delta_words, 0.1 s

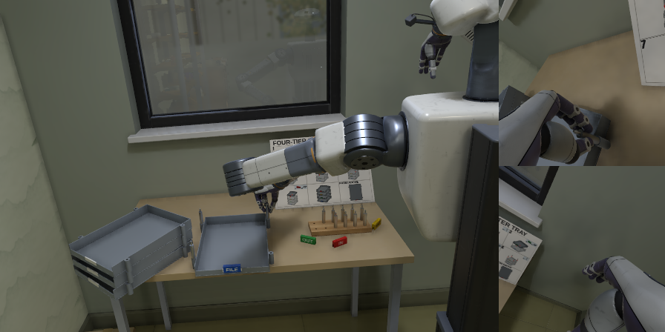R 573 208 1274, 0 100 0, 15 0 99, 96, tips 15 -12 123, 21 106 124, 4 106 125, -13 107 122, -28 104 102. L 18 678 1290, -7 100 1, 76 6 -65, 5, tips 15 -36 125, 24 -54 125, 6 -57 126, -10 -43 56, -22 -42 51. Base. Camera 761, -3 36 93, 100 8 0

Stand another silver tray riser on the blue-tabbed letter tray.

R right 0 L down 1 tipaway 0 open 6t500504500i500496500m500496500r500500500l501501501 B500500500
